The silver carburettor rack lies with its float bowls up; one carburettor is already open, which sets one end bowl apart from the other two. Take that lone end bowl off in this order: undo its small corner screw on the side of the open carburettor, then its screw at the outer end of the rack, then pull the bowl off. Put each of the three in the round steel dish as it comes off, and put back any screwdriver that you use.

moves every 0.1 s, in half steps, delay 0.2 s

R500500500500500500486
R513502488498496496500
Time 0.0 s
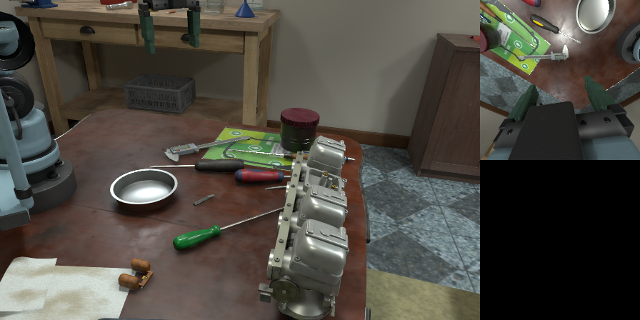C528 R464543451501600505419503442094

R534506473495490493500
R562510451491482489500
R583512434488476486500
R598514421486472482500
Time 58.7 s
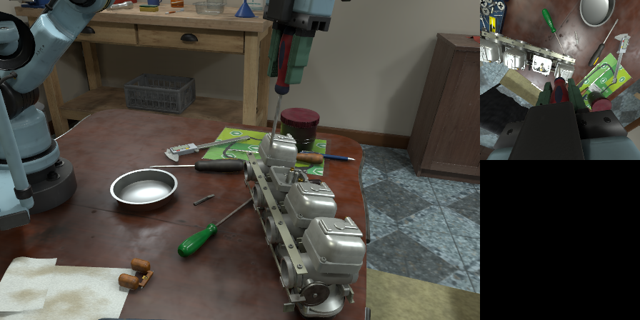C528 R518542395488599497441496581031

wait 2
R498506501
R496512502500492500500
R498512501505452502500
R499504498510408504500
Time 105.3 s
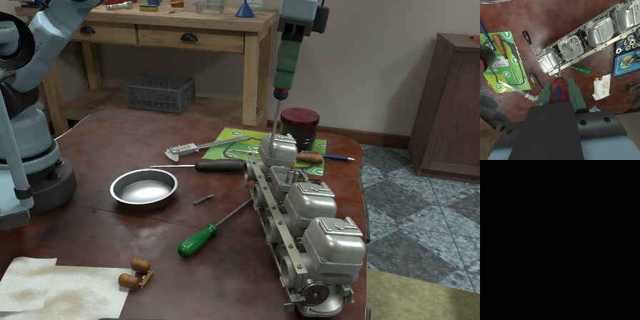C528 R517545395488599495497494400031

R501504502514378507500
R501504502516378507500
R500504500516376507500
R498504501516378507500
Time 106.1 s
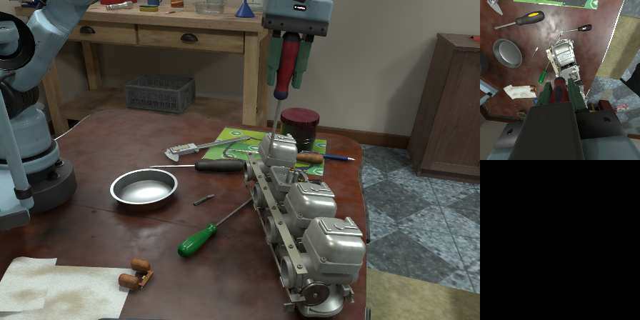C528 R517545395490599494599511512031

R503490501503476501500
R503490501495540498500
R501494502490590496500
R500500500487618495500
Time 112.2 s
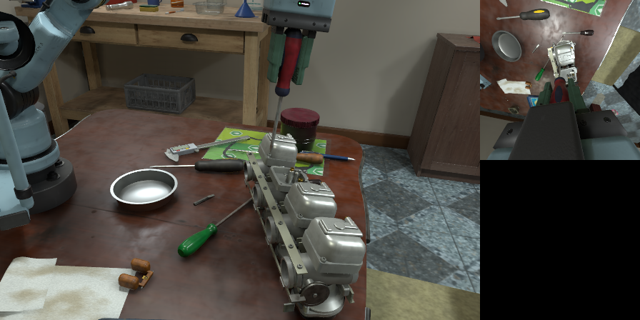C528 R518543395489599495599511504031

R500498500487622495500
R500500500487622495500
R500500500487622495500
R500500500487622495500
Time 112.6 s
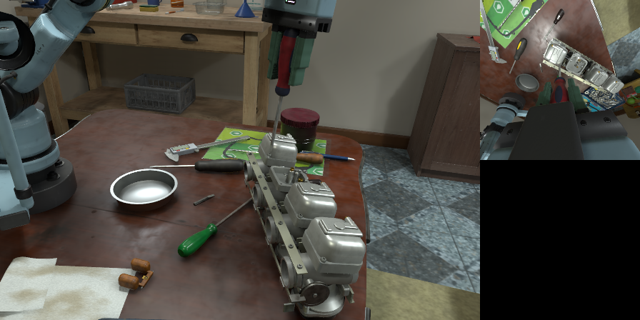C528 R518543395489599495575505434031

R500500500487622495500
R500500500487622495500
R500498500487622495500
R500498500487622495500
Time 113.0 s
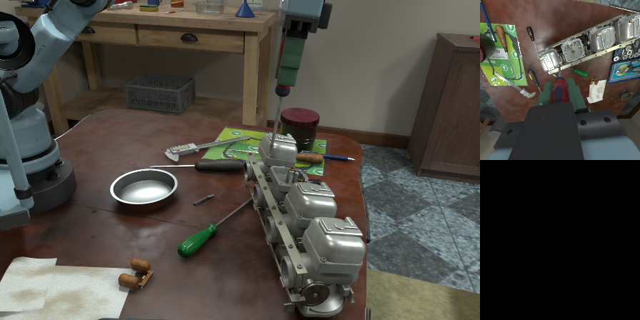C528 R518543395488599496489494401031

R500500500487620495500
R500500500487622495500
R500500500487622495500
R500500500487622495500
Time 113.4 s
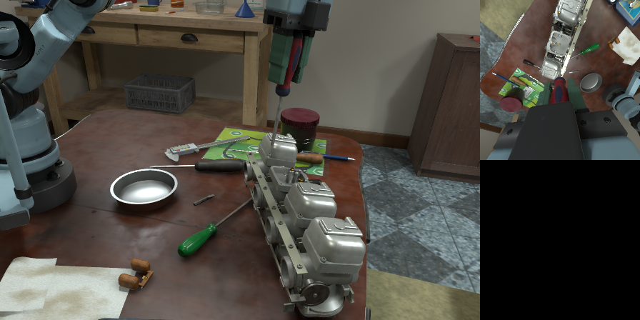C528 R518543395488599496417488445031

R500500500487622495500
R500498500487620495500
R500498500485622495500
R500498500487614495500
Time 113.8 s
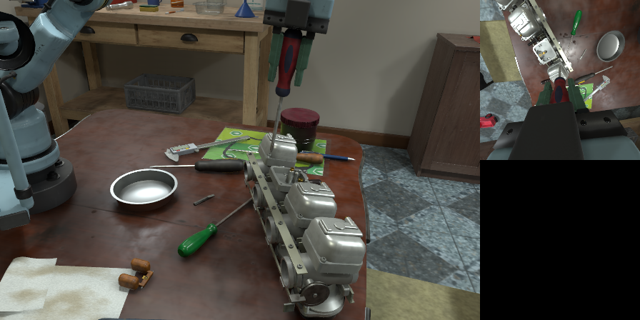C528 R518543395489599497405490528031

R500500500492574497500
R500500500497530499500
hold
hold
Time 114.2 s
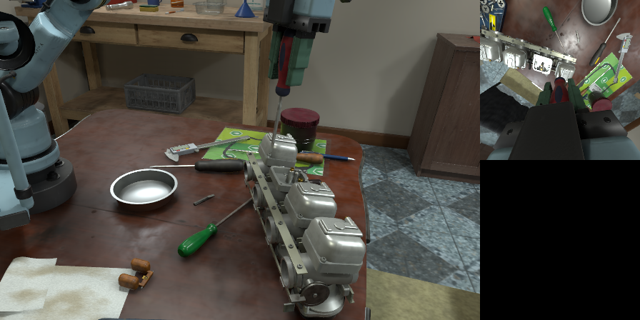C528 R518543395490599497441497581031

R497506499498500501500
R495512498498492501500
R496510500503452503500
R498504501510408504500
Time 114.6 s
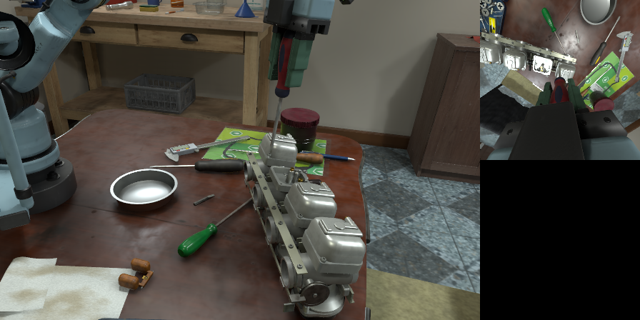C528 R518544395489599496441497581031

R500504500514384507500
R500504500514378507500
R500504500514378507500
R500504500514378507500
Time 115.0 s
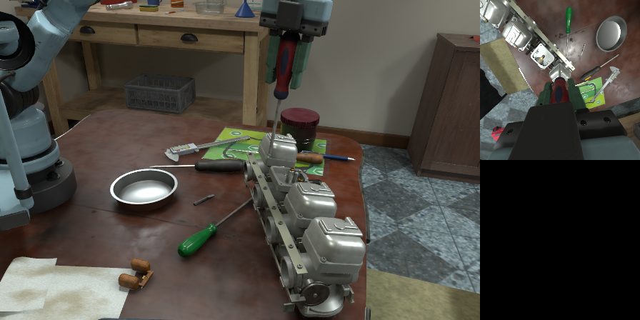C528 R517545395489599496409492540031

R500504500514376507500
R500504500514376507500
R500504500515376509500
R500504500515378509500
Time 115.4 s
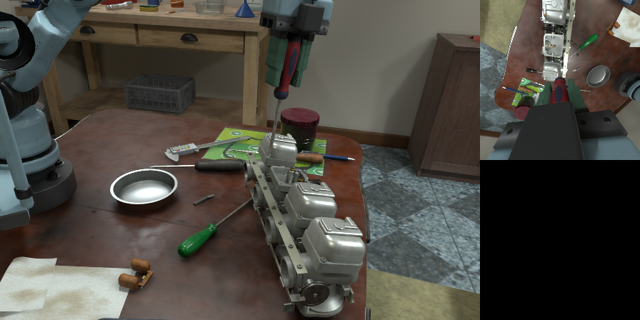C528 R517544395489599495416488447031

R497504499514376507500
R497504499514376507500
R500504500514376507500
R500504500513378510500
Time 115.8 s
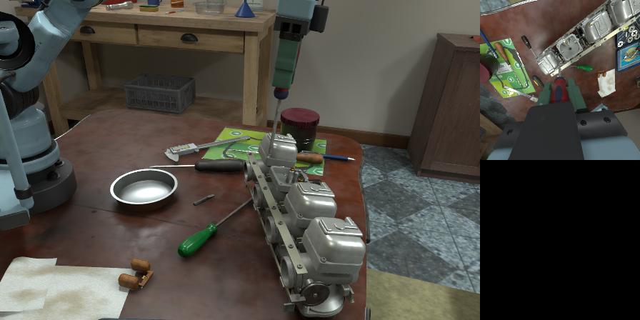C528 R517544395489599495486493401031

R500504500512378508500
R499504498514378507500
R499504498514376507500
R500504500514376507500
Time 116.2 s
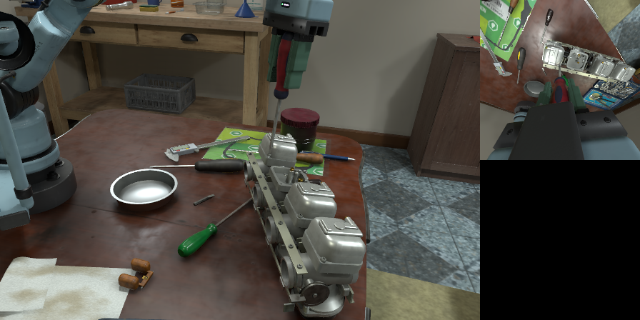C528 R517544395489599494566503425031

R500504500512378508500
R500504500514378507500
R497504499514376507500
R500504500513384505500
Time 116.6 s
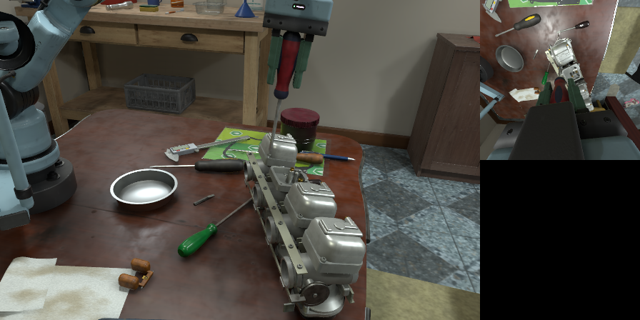C528 R518544395489599494599511502031

R500496500509426505500
R502490499502476504500
R502490499495540498500
R501496502490590496500
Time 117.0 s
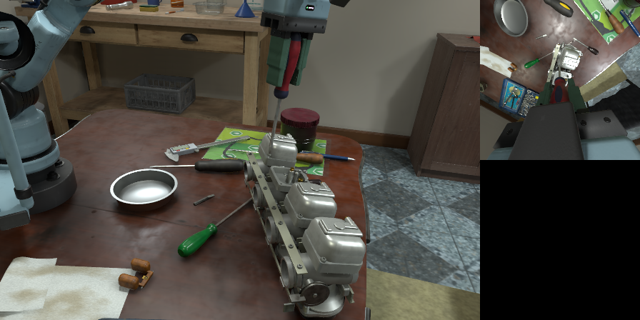C528 R518544395489599495578512562031

R501500502487616495500
R500500500486620493500
R500498500486620493500
R500498500487620495500
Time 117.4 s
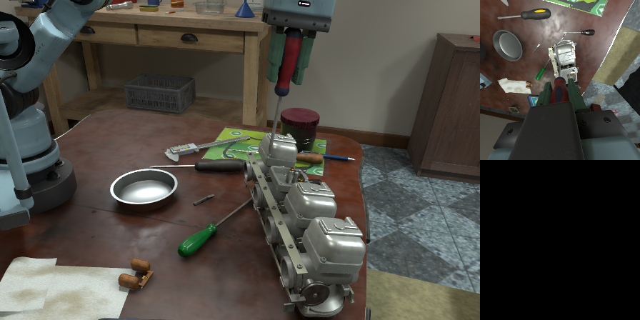C528 R518543395489599494599512504031

R500500500487622495500
R500500500487622495500
R500500500487622495500
R500500500485622495500
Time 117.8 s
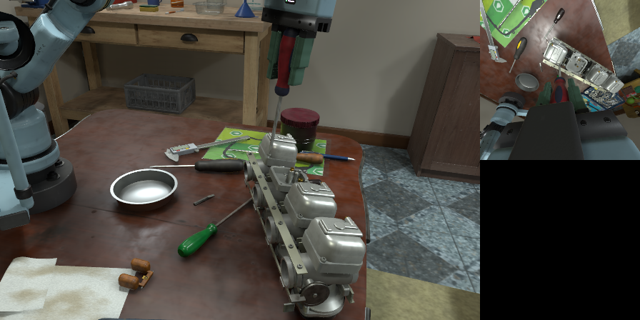C528 R518543395488599495568504427031

R500500500484622493500
R500500500486622493500
R500498500486622493500
R500498500487620495500
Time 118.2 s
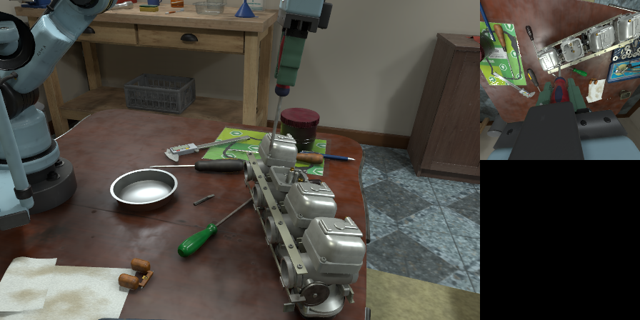C528 R518543395488599495488493401031

R500500500487620495500
R500500500486620493500
R500500500486622493500
R500500500487622495500
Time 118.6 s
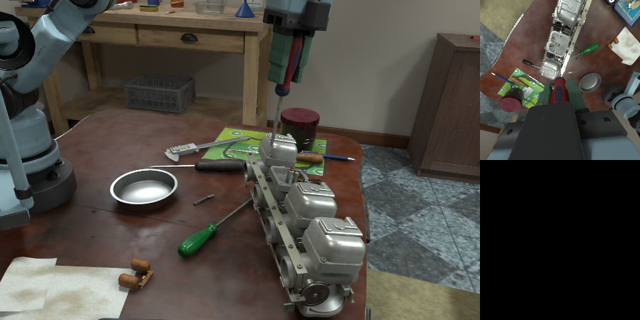C528 R518543395488599496417488445031

R500500500487622495500
R500498500486620493500
R500498500484620493500
R500498500487614495500
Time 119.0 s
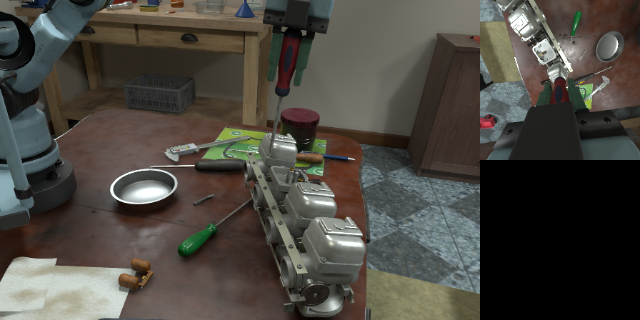C528 R518543395489599496405490528031

R500500500492574497500
hold
hold
R500500500500500500500
